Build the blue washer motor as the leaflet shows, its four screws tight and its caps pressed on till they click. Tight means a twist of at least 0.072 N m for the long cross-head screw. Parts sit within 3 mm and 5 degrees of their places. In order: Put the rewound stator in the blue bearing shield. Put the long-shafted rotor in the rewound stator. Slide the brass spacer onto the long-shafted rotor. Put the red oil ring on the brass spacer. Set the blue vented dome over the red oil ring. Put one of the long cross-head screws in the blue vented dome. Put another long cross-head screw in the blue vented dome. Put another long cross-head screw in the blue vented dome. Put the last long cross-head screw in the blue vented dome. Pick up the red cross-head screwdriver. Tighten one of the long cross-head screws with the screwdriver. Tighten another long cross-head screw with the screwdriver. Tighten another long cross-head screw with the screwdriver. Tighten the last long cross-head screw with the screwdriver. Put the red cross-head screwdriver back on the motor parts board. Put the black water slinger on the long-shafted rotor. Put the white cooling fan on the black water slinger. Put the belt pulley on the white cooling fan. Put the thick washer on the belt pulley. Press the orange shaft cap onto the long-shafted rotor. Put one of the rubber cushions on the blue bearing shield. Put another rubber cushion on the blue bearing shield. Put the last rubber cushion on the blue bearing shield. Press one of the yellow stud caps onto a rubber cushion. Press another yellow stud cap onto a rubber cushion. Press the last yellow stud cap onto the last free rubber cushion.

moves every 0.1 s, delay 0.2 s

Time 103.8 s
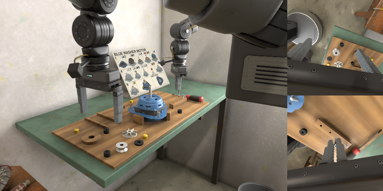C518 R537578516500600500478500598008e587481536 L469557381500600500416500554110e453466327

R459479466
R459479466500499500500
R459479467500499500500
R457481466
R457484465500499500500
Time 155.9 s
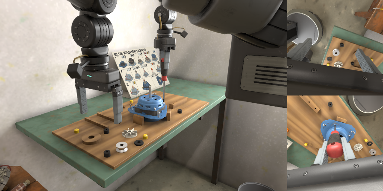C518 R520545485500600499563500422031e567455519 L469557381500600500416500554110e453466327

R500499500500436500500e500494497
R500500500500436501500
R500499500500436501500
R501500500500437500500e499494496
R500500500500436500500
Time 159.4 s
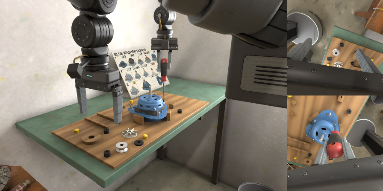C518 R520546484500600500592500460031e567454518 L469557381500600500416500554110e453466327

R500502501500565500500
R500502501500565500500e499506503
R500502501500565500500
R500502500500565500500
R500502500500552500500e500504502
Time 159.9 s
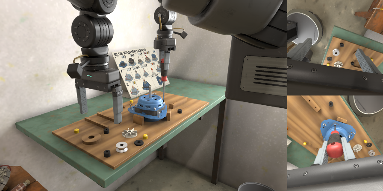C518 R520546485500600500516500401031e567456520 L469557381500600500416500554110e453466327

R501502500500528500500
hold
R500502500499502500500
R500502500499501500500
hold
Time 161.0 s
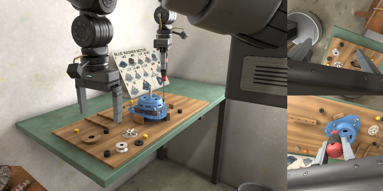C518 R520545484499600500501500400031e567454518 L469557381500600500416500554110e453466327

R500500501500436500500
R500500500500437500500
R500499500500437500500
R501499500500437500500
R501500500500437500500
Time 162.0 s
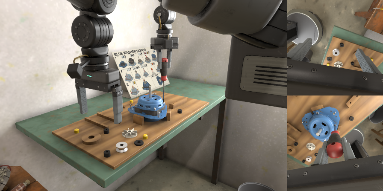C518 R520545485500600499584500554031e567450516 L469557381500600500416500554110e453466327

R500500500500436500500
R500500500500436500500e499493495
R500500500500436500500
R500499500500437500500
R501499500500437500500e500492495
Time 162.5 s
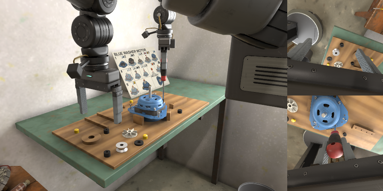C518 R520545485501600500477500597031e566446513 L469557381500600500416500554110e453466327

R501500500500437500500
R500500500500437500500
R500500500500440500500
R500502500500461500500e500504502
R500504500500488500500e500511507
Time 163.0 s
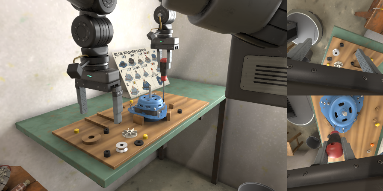C518 R520545485500600501406500533031e566443511 L469557381500600500416500554110e453466327

R500504500499522500500e500515510
R500503500499548501500
R500502500499562501500
R500502500500564501500
R499502500500565501500
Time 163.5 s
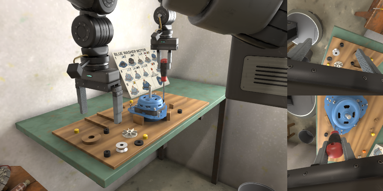C518 R521546485501600501414500550031e566448515 L469557381500600500416500554110e453466327

R499502500500565501500e501507505
R499502500500565501500
R500502500500565501500
R499502501500565501500e502507505
R499502501500565501500
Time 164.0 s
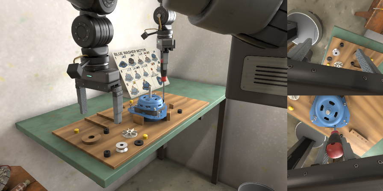C518 R521546484501600500519500598031e566452517 L469557381500600500416500554110e453466327

R499502500500565501500e501504503
R500502500500565501500e501501501
R500502501500565500500
R499502501500565500500
R499502501500565500500e500506503
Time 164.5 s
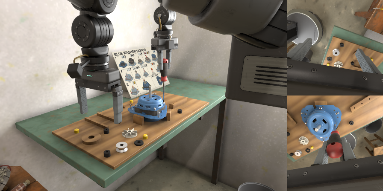C518 R521546484500600499597500526031e567453518 L469557381500600500416500554110e453466327

R500502501500564500500
R500502500500565500500
R500502500500565500500e499505502
R500502500500565500500
R500502500500564500500e499502501
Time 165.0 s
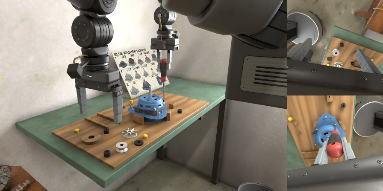C518 R520546484500600499573500432031e567456519 L469557381500600500416500554110e453466327

R500502500500565500500e499501500
R500502501500561500500
R500502500500540500500
R501502500500517500500
hold
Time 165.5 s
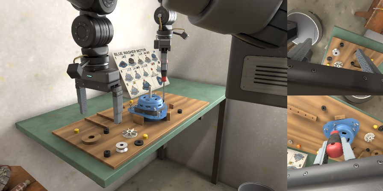C518 R520546485500600501472501404031e566457520 L469557381500600500416500554110e453466327

hold
hold
R500499500
R500497500499496500500
R500497500499476500500e502494498
R500498500500453500500
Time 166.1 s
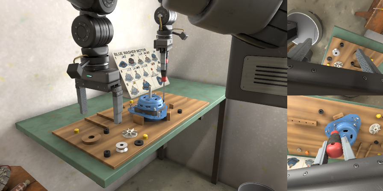C518 R520546485500600501470500405031e567457520 L469557381500600500416500554110e453466327

R501499500501439500500
R500499500500436500500e501495498
R500500500500436500500
R500500500500437500500e500493497
R500500500500437500500
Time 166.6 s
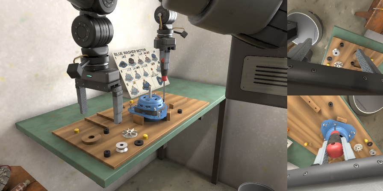C518 R520545485500600500563500423031e567454519 L469557381500600500416500554110e453466327

R500499500500437500500
R501500500500436500500e501494497
R500499500500436500500
R500499500500436500500
R500499500500436501500e500493496
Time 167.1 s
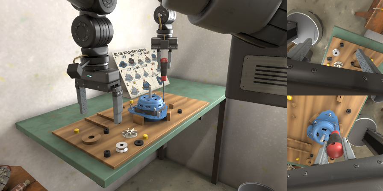C518 R520546485500600499597500523031e567451517 L469557381500600500416500554110e453466327

R500500500500436501500
R501500500500436500500
R501500499500436500500e499493494
R500500500500436500500
R500499500500436500500
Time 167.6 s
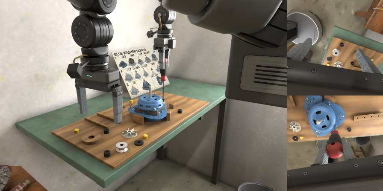C518 R521545485501600500533500595031e567448515 L469557381500600500416500554110e453466327

R500499500500437500500
R500500500500436500500e499492494
R500500500500436500500
R500500500500436500500
R500500500500440500500e501502502
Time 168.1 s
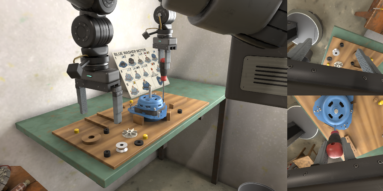C518 R520546485501600500429500571031e566445512 L469557381500600500416500554110e453466327

R500502500500461500500
R501504500500488500500
R500504500499520500500
R500502500499543501500
R500502500499555501500
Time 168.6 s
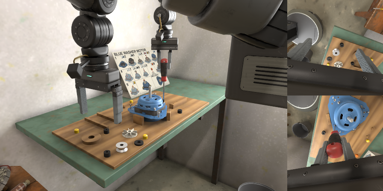C518 R521546485501600501402500521031e566446513 L469557381500600500416500554110e453466327

R499502500499558501500
R499502500500558500500
R499502499500559501500
R500502500500559501500e501506504
R500502500500558501500
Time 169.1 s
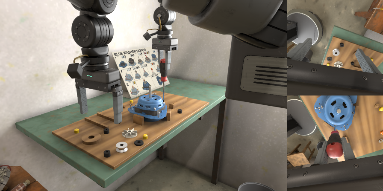C518 R521546485501600500463500593031e566450516 L469557381500600500416500554110e453466327

R499502501500558501500
R499502500500559501500
R499502501500559501500e501506504
R499502500500559501500
R499502500500559501500e501503502
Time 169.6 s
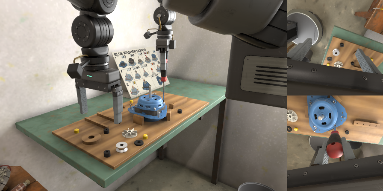C518 R521546484501600499558500581031e566453517 L469557381500600500416500554110e453466327

R499502501500559500500e500500500
R499502501500559500500
R500502501500559500500
R500502501500559501500e500506502
R500502501500560501500
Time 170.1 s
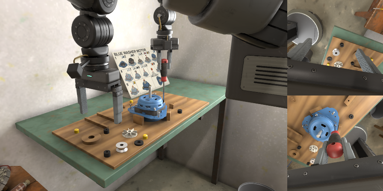C518 R520546484500600499600500504031e567454518 L469557381500600500416500554110e453466327

R500502500500559500500
R500502500500556500500
R500502501500538500500
R500502501500517500500
hold
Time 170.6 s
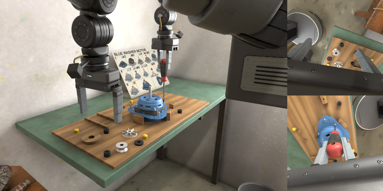C518 R520546484499600500561500421031e567456520 L469557381500600500416500554110e453466327

R500502500500503500500
hold
R500501501500501500500
R500499501499499500500
R500497501500495500500e502495499
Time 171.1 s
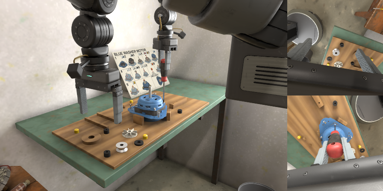C518 R520546485499600500556500417031e567457520 L469557381500600500416500554110e453466327

R501497500500491500500e501494498
R501497500500489500500
R500498499500488500500
R500495500501491500500
R500490500
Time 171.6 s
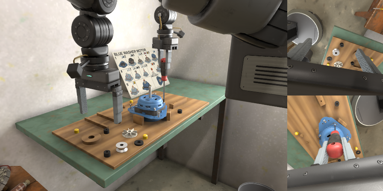C518 R520545485500600499569500428031e567455519 L469557381500600500416500554110e453466327

R499482500500489500500
R497473500499474500500
R493473501500458500500e504480491
R487485503500447500500e497484488
R483496504500441500500
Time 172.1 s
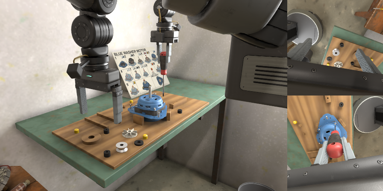C518 R519535485500600499593500464031e569449517 L469557381500600500416500554110e453466327

R481499504500439500500
R481499504500438501500
R481499504500438501500e488492486
R482499503500438501500e488490484
R482498502501438501500e488490483
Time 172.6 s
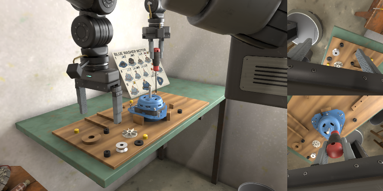C518 R510535487501600499582500557031e564445511 L469557381500600500416500554110e453466327

R482499500500438501500e488492483
R483499497500438500500
R484500494500438500500
R486500490500438500500e487498485
R486500488500438500500e488499486
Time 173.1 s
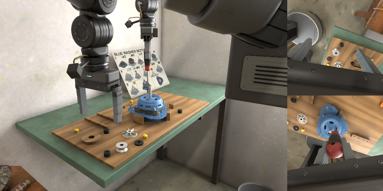C518 R500534486501600500477500597031e557441502 L469557381500600500416500554110e453466327

R487500487500439501500e488499486
R486500487500438501500e489500486
R486501487500438500500e488501486
R486501487500439500500e488503487
R487502488500440500500
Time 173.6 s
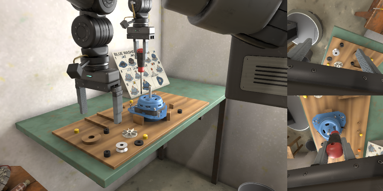C518 R493535479500600501403500525031e551441494 L469557381500600500416500554110e453466327

R490505490500449500500
R494510494500464500500
R498511498500480500500
R500507500
hold
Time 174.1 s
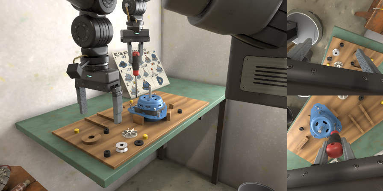C518 R489539476500600501408500460031e547442489 L469557381500600500416500554110e453466327

hold
hold
R500508499
R499516499
R499518500500499500500
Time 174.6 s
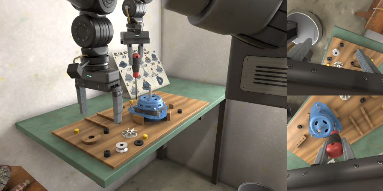C518 R489540476500600501408500460031e546442489 L469557381500600500416500554110e453466327

R500513500
R501507500
hold
hold
hold
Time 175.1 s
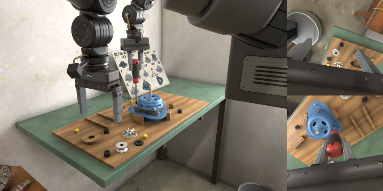C518 R489545476500600502409500459031e545445490 L469557381500600500416500554110e453466327

hold
R500502500499524500500
R500503501499547500500
R500503501499559500500
R500503501499560501500
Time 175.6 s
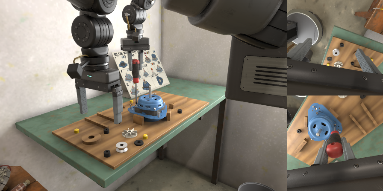C518 R489545476500600502401500489031e544447491 L469557381500600500416500554110e453466327

R500503501499561501500
R500503501499561501500
R500502500500561500500
R500502500500561500500
R500502500500561501500e499512508
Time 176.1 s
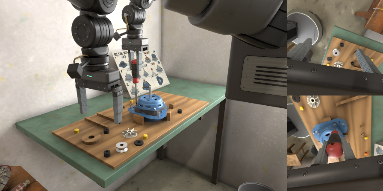C518 R489545476501600500441500581031e544454496 L469557381500600500416500554110e453466327

R500502500500561501500e500509506
R500502501500561501500e500504503
R500502501500561500500e501503503
R500502501500561500500e500501501
R500502500500560500500e500502501
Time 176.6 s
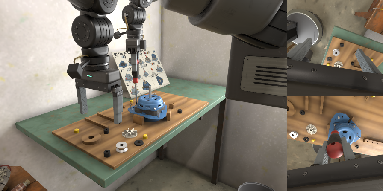C518 R489545476501600499551500586031e544458499 L469557381500600500416500554110e453466327

R500502500500560500500e500501501
R500502500500560500500e500501501
R500502501500561500500e500501501
R500502501500561500500e500502501
R500502501500561500500e500501501
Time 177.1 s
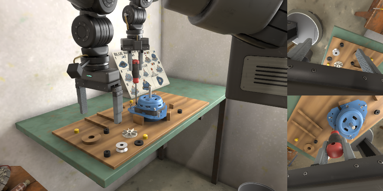C518 R489545476500600499600500509031e544458499 L469557381500600500416500554110e453466327

R500502500500561500500e499501500
R500502500500560500500e499500499
R500502500500560500500e499502500
R500502501500560500500e499501500
R500502501500561500500
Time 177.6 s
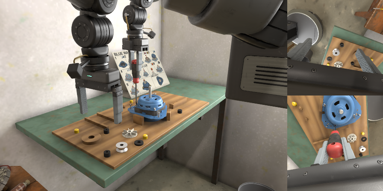C518 R489545476499600500548500412031e544458500 L469557381500600500416500554110e453466327

R500502501500561500500e499501499
R500502501500557500500
R500502500500537500500e500501500
R501502500500515500500
hold
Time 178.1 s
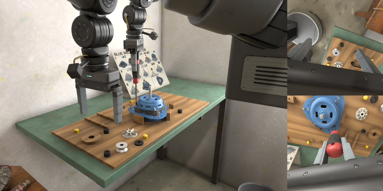C518 R489545476499600501467500406031e544459500 L469557381500600500416500554110e453466327

hold
hold
R500499500
R500497500500496500500
R500496500500475500500
R500498500500452500500
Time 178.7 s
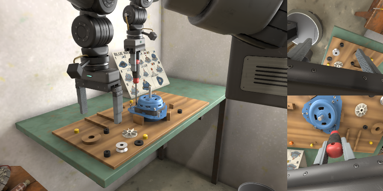C518 R489545476499600501465500406031e544458500 L469557381500600500416500554110e453466327

R501499500500440500500e501487493
R501500500500437500500
R500499500500437500500
R500500500500437500500e500487490
R500499500500436500500
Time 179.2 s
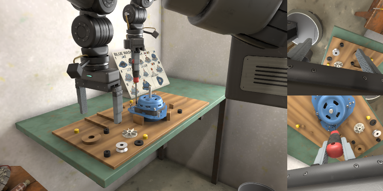C518 R489545476499600499550500413031e545453497 L469557381500600500416500554110e453466327

R500499499500436500500
R501499500501437500500e500492493
R501500500500437500500e499498497
R500500500500436500500
R500500500500437500500e499501499
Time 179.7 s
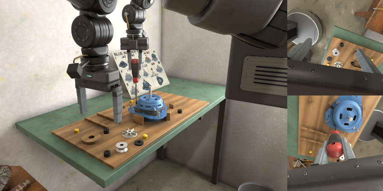C518 R489545476500600499600500507031e545448493 L469557381500600500416500554110e453466327

R500499500500436501500e500502502
R500500500500436500500
R500500501500436500500e499499498
R501499500500436500500e499501500
R500499500500437500500e500501501
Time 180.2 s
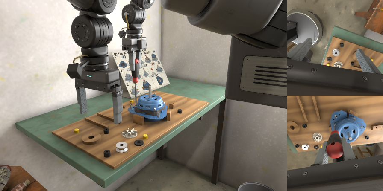C518 R489545476501600500537500593031e544448492 L469557381500600500416500554110e453466327

R500500501500437500500e500500499
R500500500500437500500e500499499
R501500500500436500500e500500501
R501499500500436500500e500499500
R501500500500441500500e501500501
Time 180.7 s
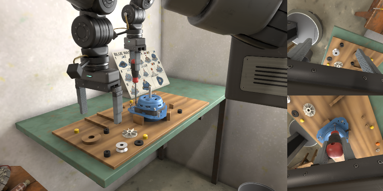C518 R489545476501600501433500574031e544448492 L469557381500600500416500554110e453466327

R500502500500461500500
R500504500500488500500
R500504500500522500500
R500503500500548500500
R500502500500561500500
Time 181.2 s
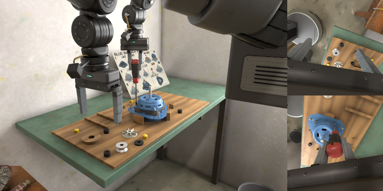C518 R489545476500600501404500527031e544449492 L469557381500600500416500554110e453466327

R500502500499564500500
R500502500500564501500
R500502500500565501500e500511508
R500502500500565500500
R499502500500565500500
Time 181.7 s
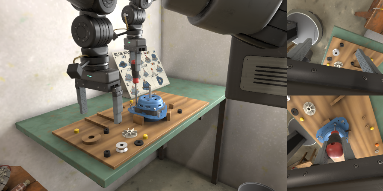C518 R489545476501600500468500595031e544455497 L469557381500600500416500554110e453466327

R499502501500565500500e500506504
R500502501500565500500
R500502501500565501500e501500502
R500502500501565500500e501501502
R500502501500565500500e501498500
